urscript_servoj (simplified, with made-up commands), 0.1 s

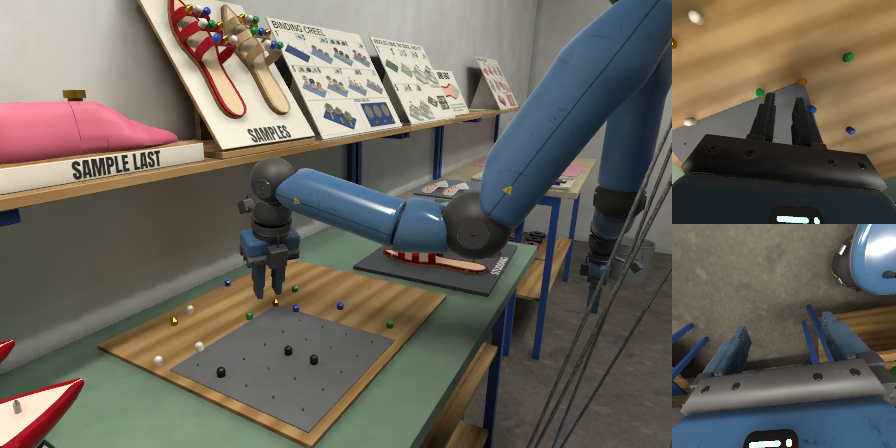R joints 86 0 70 0 -70 -86, 101 -538 647, 0 0 -100, 0 100 0, 94. L joints 13 23 82 12 -93 139, 613 290 887, 24 -15 -96, -50 -87 1, 25. Torso joints 712. Base. Camera 82 894 1243, 51 -81 -28, -85 -53 0
right: servoj([1.5050, 0.0021, 1.2202, 0.0003, -1.2226, -1.5048])
right: rq_move(0)
left: servoj([0.2219, 0.3976, 1.4324, 0.2030, -1.6212, 2.4279])
left: rq_move(188)
set_torso([0.712])
set_base([0.000, 0.000, 0.0000])

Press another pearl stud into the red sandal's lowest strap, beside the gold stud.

left: servoj([0.3072, 0.4438, 1.3449, 0.1940, -1.5550, 2.4729])
left: rq_move(189)
set_base([0.000, 0.000, 0.0001])
